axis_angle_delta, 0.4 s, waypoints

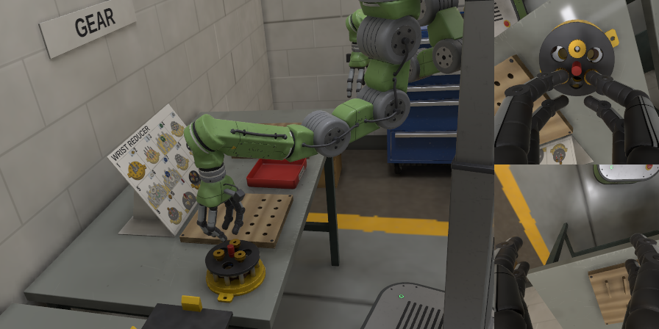R 377 -371 144, 0 0 -100, 0 100 0, 126, tips 18 -74 147, 18 74 147, -18 74 147, -18 -74 147. L 354 599 115, 0 -1 -100, 22 97 -1, 20, tips 18 18 147, 18 -18 147, -18 -18 147, -18 18 147. Base. Camera -292 1336 761, 54 -72 -44, -83 -54 -14

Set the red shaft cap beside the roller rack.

right position: 0.0 0.0 0.0; rotation: 0.74 -0.67 0.01 0.1
left position: 0.5 -0.3 -4.4; rotation: 0.68 -0.35 -0.64 0.6; thumb: 0.0 -0.1 0.0; index: 0.0 0.0 0.0; middle: 0.0 0.0 0.0; ring: 0.0 0.0 0.0
base: 0.0 0.0 0.0
